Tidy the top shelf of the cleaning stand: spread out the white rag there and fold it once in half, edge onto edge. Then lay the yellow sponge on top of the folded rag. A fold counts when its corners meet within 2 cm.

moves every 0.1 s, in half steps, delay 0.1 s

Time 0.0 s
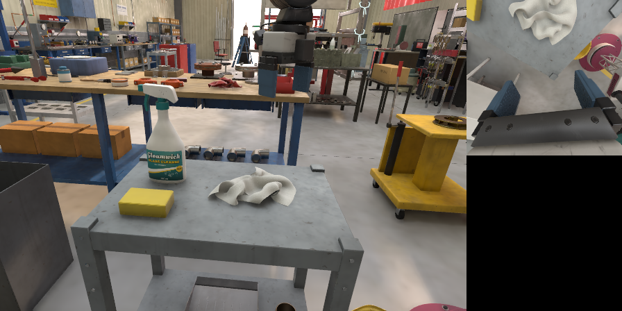C524 R527528395500600500578500563094e671417409

hold
R502510506500494500500
R507526515500482500494
R510544525500468500500
R513558536500456500496
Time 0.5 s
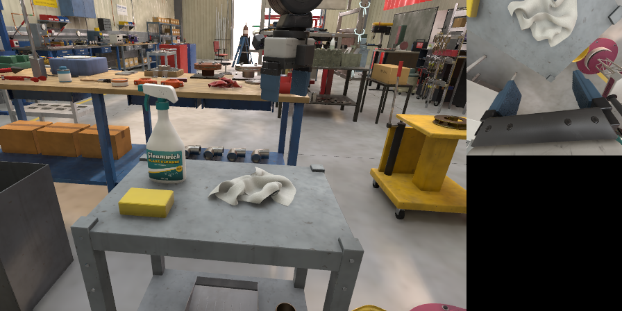C524 R528531398500600500572500570088e670417409

R515570544500446500500
R516578549500442500495
R517582550500440500500
R518580549500440500496
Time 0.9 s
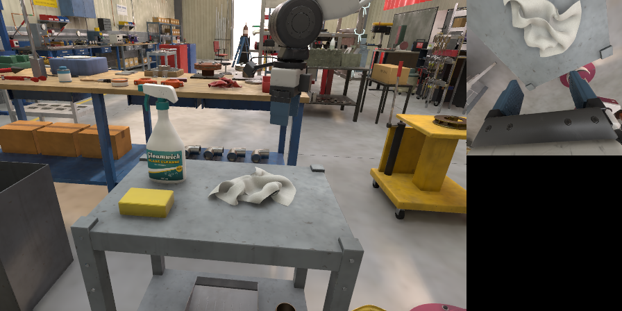C524 R531545406500600500544500590079e668420412

R520582551500440500500
R517580550500438500497
R517576548500442500500
R516568543501448502500
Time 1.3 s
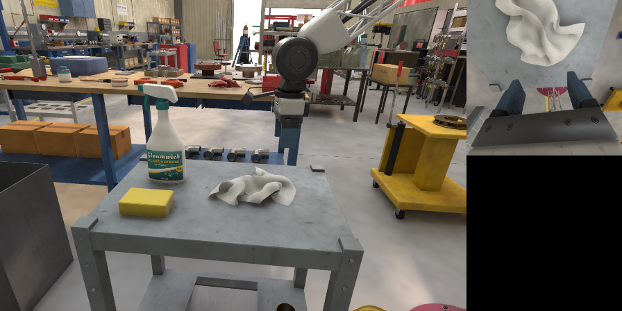C524 R535564418500600499494501600072e663423416

R512552531501458502500
R509540524500470500500
R504524515500482500500
R502508506
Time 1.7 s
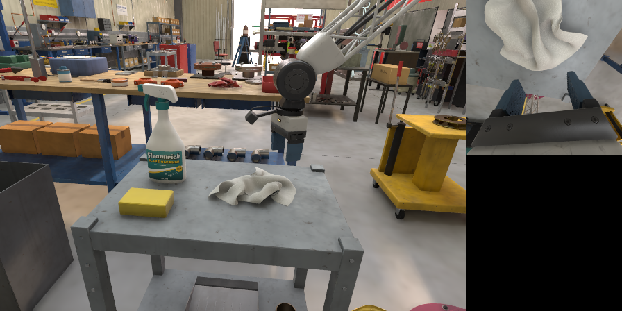C524 R537575424500600500467500594072e659426419

hold
hold
R500504500
R502522499
R504544499
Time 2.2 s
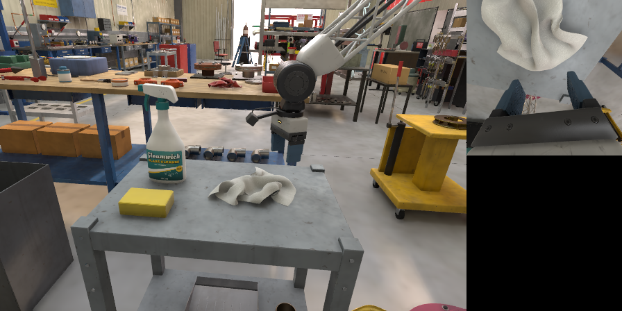C524 R537575425500600500465500594072e659427419

R504560499
R504566499
R504564499
R504554499
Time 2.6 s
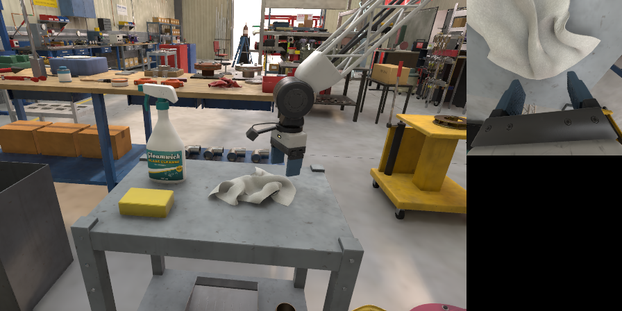C524 R538587424500600500466500594072e653431420

R502538499
R502526499
R500516500
R500514500
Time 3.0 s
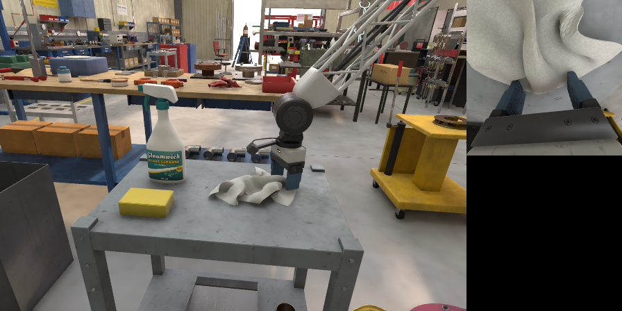C524 R539595424500600500466500594072e649435420

R500508500500500500497
hold
hold
R500504500500500500496
R500504500500500500508
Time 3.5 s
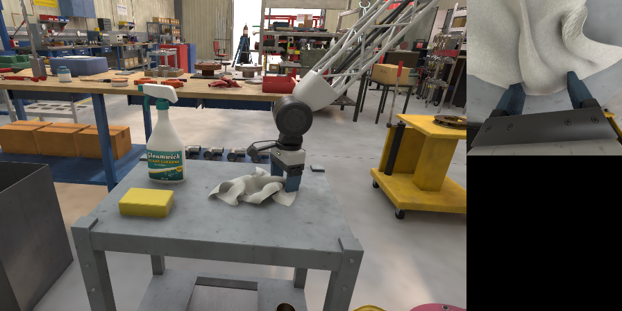C524 R539597424500600500466500594072e648435420

hold
hold
R500504497500498500505
R496504488500488500500
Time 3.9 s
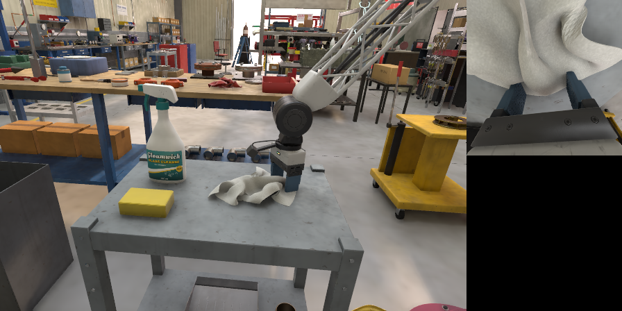C524 R539597424500600500465500594073e648435420

R490504475502474499505
R482504458502458499500
R477504445500444500507
R472504435500432500500
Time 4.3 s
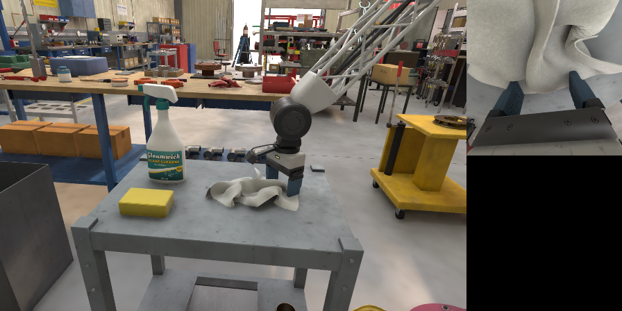C524 R536597418500600500445500583084e647436417

R470504430500426500506
R469504425500422500500
R469504422500424500504
R471504418500438500500
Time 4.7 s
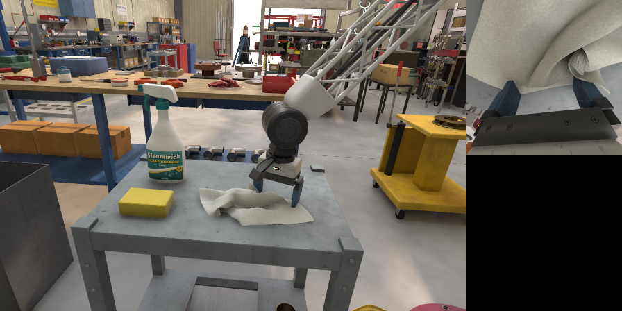C524 R529597403500600500410500543094e643439410

R476504415500454500500
R477504406500472500500
R479504402500486500500
R481504405498492501500
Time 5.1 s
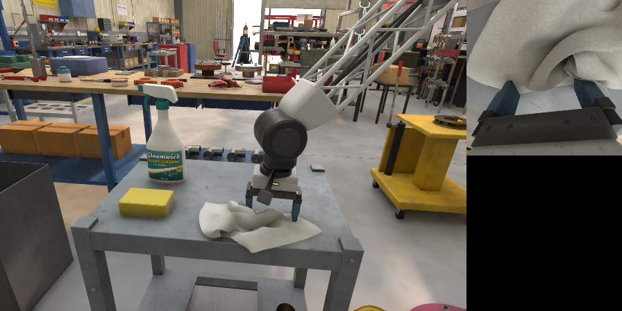C524 R524597384500600500401500515094e639442402

R486504414498494501500
R488504433500496500500
R491504453
R496504475500498500500
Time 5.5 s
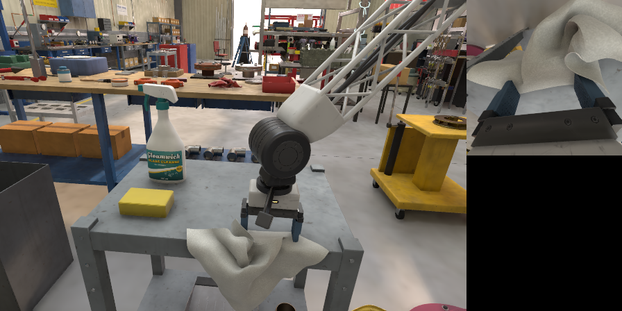C524 R521597368500600500401500511094e637445393

hold
hold
hold
hold
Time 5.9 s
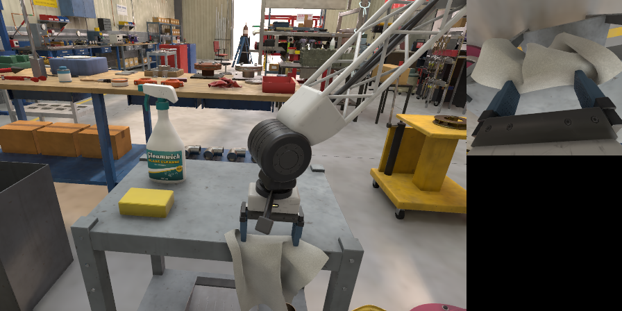C524 R521597366500600500401500510094e637445392

hold
hold
hold
hold
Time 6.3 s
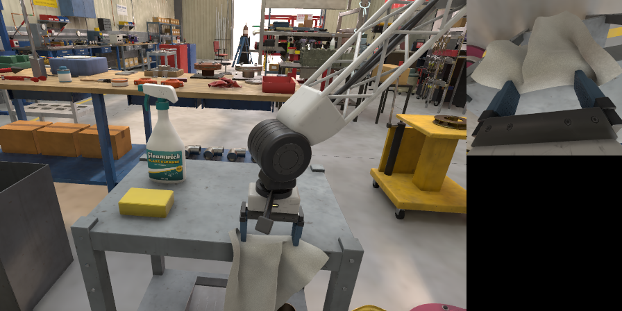C524 R521597366500600500401500510094e637445392

hold
hold
hold
hold
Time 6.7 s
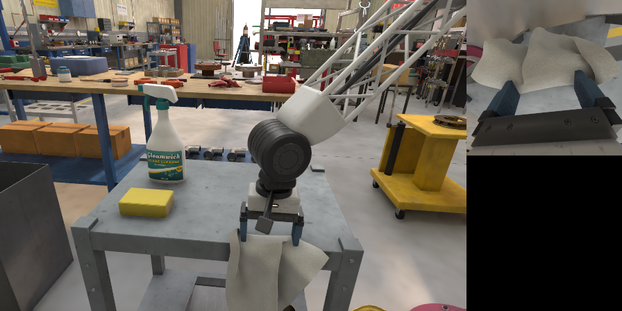C524 R521597366500600500401500510094e637445392

hold
hold
hold
hold
